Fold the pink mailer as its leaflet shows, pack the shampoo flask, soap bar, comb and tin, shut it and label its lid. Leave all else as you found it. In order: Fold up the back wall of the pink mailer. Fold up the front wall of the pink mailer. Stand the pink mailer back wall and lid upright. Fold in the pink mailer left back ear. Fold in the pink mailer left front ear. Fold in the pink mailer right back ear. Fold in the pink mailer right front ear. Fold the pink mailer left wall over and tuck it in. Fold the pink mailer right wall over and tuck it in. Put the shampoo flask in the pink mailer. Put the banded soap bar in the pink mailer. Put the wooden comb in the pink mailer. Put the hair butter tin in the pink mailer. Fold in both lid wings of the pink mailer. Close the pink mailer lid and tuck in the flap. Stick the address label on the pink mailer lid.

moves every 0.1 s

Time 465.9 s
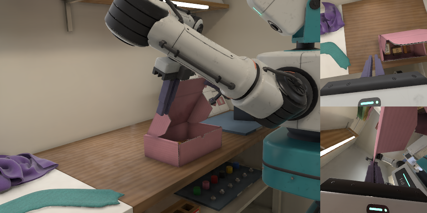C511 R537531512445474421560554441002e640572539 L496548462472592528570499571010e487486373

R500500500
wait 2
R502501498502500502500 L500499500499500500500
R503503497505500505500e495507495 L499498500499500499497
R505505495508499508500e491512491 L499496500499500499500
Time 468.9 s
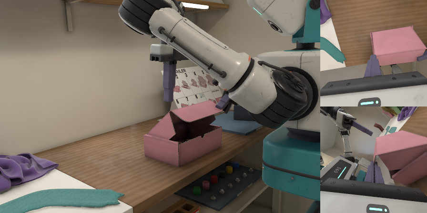C511 R546556502453514413467589532002e636583530 L502542475494600505570501571000e490480397

R499510500512500511500 L510503512498500498500
R499509501512501511500 L511504512498500498500
R498509501511500511500 L511505513499500498500
R498509502511500511500 L511505513499500498500
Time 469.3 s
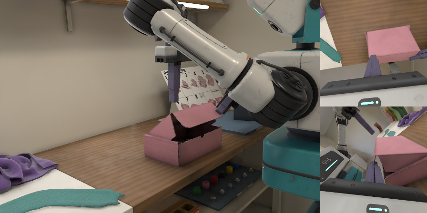C511 R546560503450520416455577545002e637584529 L506543479496600502570501571000e491481405

R498509502512500511500 L511505512e506498515
R497509502512500512500 L511505512499500499500
R497508502512500511500 L511505512499500498500
R497508503511500511500 L510507512
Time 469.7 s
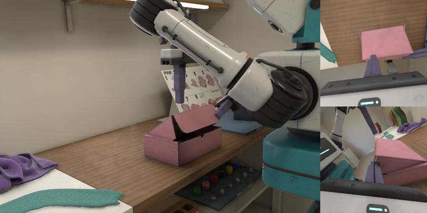C511 R545564504446525420441557558002e638585527 L512545486499600500570500571000e493481412

R497508503511500511500 L510507512499500499500
R498506502509500509500 L509505510499500499500
R498504501507501506500 L506504507
R499502501504501503500 L503502503
